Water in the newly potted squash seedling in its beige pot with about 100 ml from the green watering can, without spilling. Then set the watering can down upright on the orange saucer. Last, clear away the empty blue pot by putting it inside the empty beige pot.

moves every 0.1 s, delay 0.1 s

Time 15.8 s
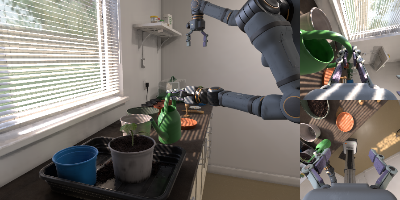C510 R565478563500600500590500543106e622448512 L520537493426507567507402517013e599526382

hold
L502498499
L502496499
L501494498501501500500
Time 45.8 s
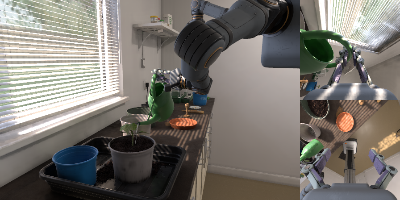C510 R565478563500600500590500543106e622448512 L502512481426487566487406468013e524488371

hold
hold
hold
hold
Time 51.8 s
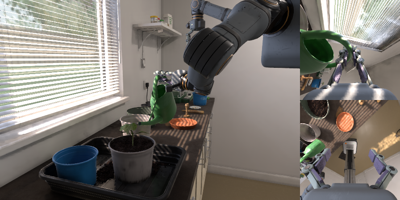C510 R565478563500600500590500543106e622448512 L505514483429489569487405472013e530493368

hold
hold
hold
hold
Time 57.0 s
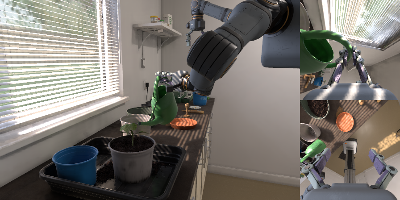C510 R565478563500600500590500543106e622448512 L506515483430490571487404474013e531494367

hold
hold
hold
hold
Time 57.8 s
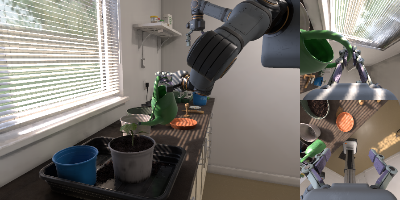C510 R565478563500600500590500543106e622448512 L506515483430490571487404474013e531494367

L500497498501499500500
L499496497502499500500
L497495497503498499500
L497494496503498499500
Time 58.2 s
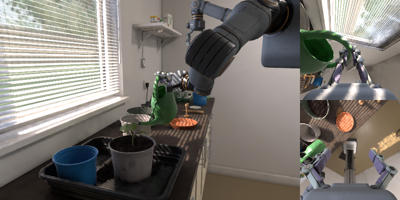C510 R565478563500600500590500543106e622448512 L506515483430490570487404474013e531494368

L496493496503498499500
L496493495503498499500
L496492495503498499500
L496493495503497499500
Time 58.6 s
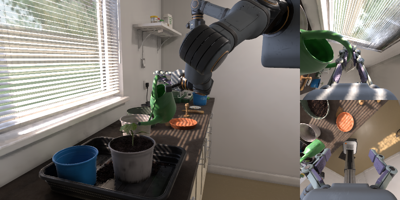C510 R565478563500600500590500543106e622448512 L504514482429489569487405471013e526490370

L497493496503497499500
L497493496
L499494496503499500500
hold
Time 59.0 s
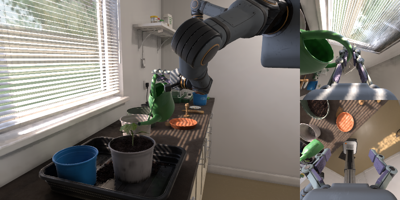C510 R565478563500600500590500543106e622448512 L502512481426488566487406468013e523486372

L500497498
hold
hold
hold
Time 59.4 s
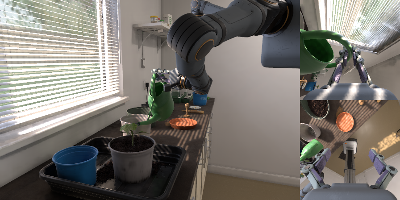C510 R565478563500600500590500543106e622448512 L502512481426487566487407467013e520484374

hold
hold
hold
hold
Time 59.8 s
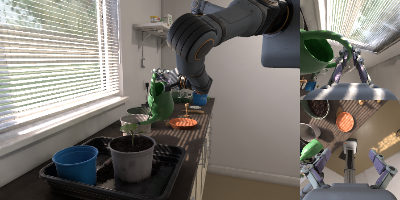C510 R565478563500600500590500543106e622448512 L502512481426487566487407467013e520484374

hold
hold
hold
hold
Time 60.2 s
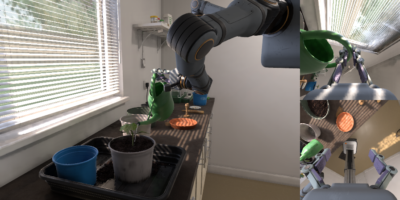C510 R565478563500600500590500543106e622448512 L502512481426487566487407467013e520484374

hold
hold
hold
hold
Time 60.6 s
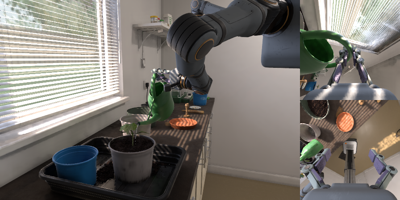C510 R565478563500600500590500543106e622448512 L502512481426487566487407467013e520483374

hold
hold
hold
hold
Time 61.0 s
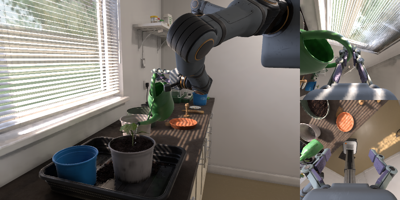C510 R565478563500600500590500543106e622448512 L502512481426487566487407467013e520484374

hold
hold
hold
hold
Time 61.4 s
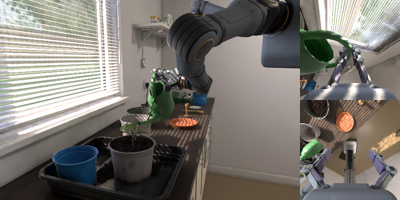C510 R565478563500600500590500543106e622448512 L502512481426487566487407467013e520484374

hold
hold
hold
hold
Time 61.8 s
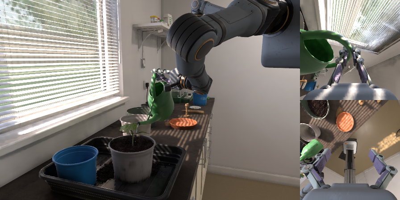C510 R565478563500600500590500543106e622448512 L502512481426487566487407467013e520484374

hold
hold
hold
hold
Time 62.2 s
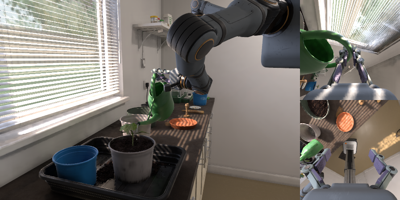C510 R565478563500600500590500543106e622448512 L502512481426487566487407467013e520484374

hold
hold
hold
hold
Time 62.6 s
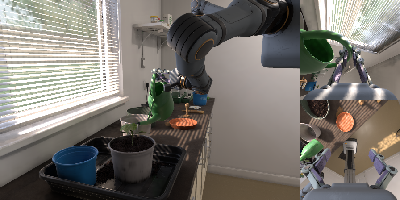C510 R565478563500600500590500543106e622448512 L502512481426487566487407467013e520484374

hold
hold
hold
hold
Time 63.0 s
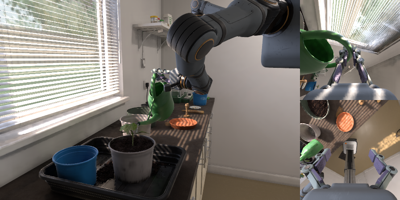C510 R565478563500600500590500543106e622448512 L502512481426487566487407467013e520484374

hold
hold
hold
hold
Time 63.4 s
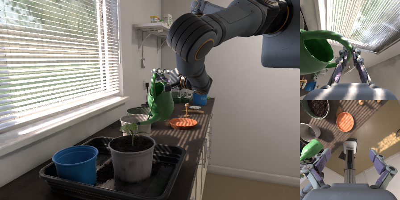C510 R565478563500600500590500543106e622448512 L502512481426487566487407467013e520484374

hold
hold
hold
hold
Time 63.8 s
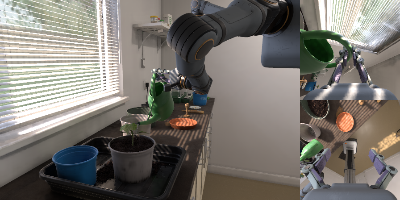C510 R565478563500600500590500543106e622448512 L502512481426487566487407467013e520484374

hold
hold
hold
hold
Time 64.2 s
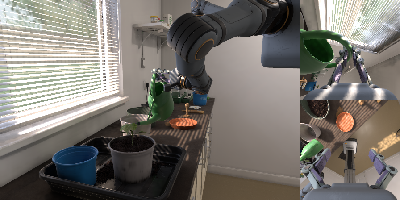C510 R565478563500600500590500543106e622448512 L502512481426487566487407467013e520484374

hold
hold
hold
hold
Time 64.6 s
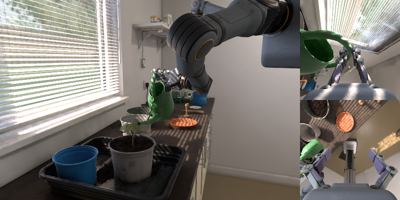C510 R565478563500600500590500543106e622448512 L502512481426487566487407467013e520484374

hold
hold
hold
L504499500500501500500
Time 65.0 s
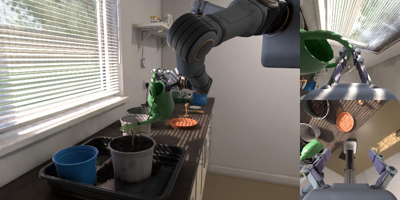C510 R565478563500600500590500543106e622448512 L502512481426487566487407467013e520484374

L507501501499502501500
L508502502498502501500
L509503502497502501500
L509503503497502501500
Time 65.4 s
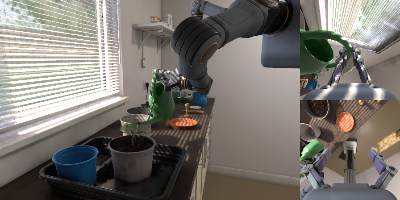C510 R565478563500600500590500543106e622448512 L503512481427487567487406468013e523487372

L509503503498503501500
L508504503498503501500
L508504503498503501500
hold
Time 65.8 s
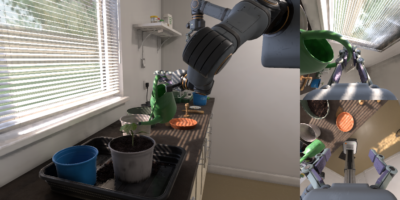C510 R565478563500600500590500543106e622448512 L505514482429489570487405472013e529492368

hold
hold
L502499499
hold
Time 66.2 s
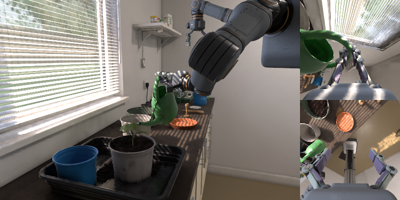C510 R565478563500600500590500543106e622448512 L506515483430490571487404474013e532495367

L502498499500500500500
hold
hold
L501498499
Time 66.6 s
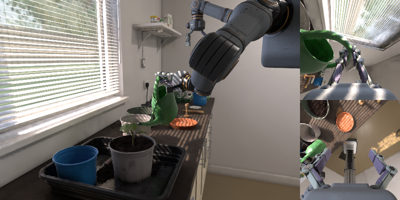C510 R565478563500600500590500543106e622448512 L506515483430490571487404474013e532495367

hold
hold
hold
hold
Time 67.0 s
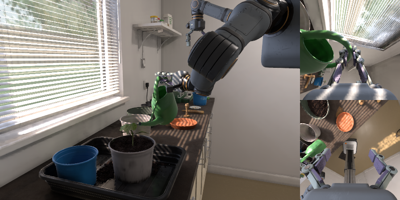C510 R565478563500600500590500543106e622448512 L506515483430490571487404474013e532494367

hold
hold
hold
hold
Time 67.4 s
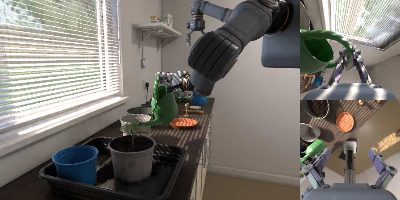C510 R565478563500600500590500543106e622448512 L506515483430490571487404474013e532494367

hold
hold
hold
hold
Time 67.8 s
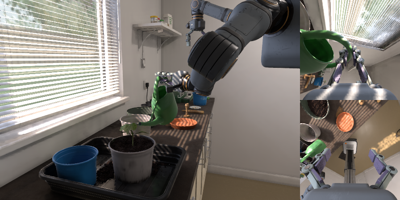C510 R565478563500600500590500543106e622448512 L506515483430490571487404474013e532494367

hold
hold
hold
hold
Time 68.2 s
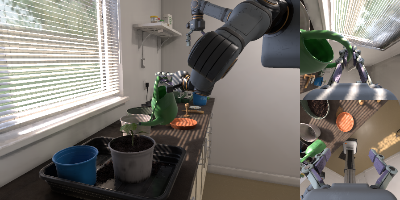C510 R565478563500600500590500543106e622448512 L506515483430490571487404474013e532494367

hold
hold
hold
hold
